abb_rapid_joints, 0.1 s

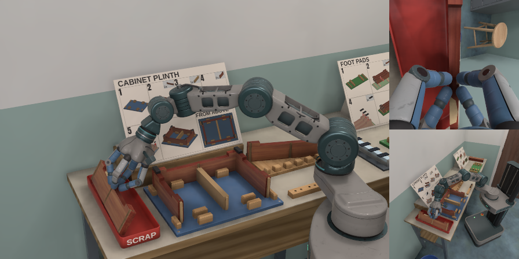R joints 62 -67 56 51 -28 41 32, 754 43 93, 41 40 -82, 91 -12 40, 17, tips 0 -18 155, 19 0 155, 0 18 156, -18 0 155. Torso joints 558. Base. Camera 140 1167 885, 28 -85 -44, -95 -31 -1
MoveAbsJ [61.5,-67.2,55.8,51.4,-27.8,40.6,31.8], vmax, fine, tool0;
g_MoveTo 16.9;
Set_thumb [0.0,-17.9,154.7];
Set_index [18.5,0.0,155.2];
Set_middle [0.0,18.0,155.7];
Set_ring [-18.1,0.0,155.1];
Set_torso [558.2];
Set_base [0.0,0.0,0.0];

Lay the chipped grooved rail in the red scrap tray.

MoveAbsJ [62.7,-68.8,57.5,52.6,-26.3,37.9,29.5], vmax, fine, tool0;
g_MoveTo 1.5;
Set_thumb [0.0,2.4,142.7];
Set_index [-12.4,0.0,133.7];
Set_middle [0.0,-14.3,132.5];
Set_ring [12.9,0.0,133.2];
Set_base [0.2,0.0,0.0];
